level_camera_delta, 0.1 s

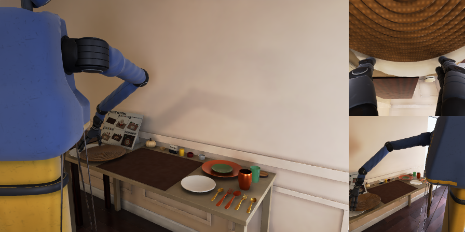R -671 636 1856, -39 88 27, -62 -4 -78, 152, tips 0 -92 177, 15 91 178, -15 90 178. Base. Camera 676, 0 21 98, 100 0 0

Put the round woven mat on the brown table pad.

R537501475499500500500t500500500i500499500m500500500 B500500500
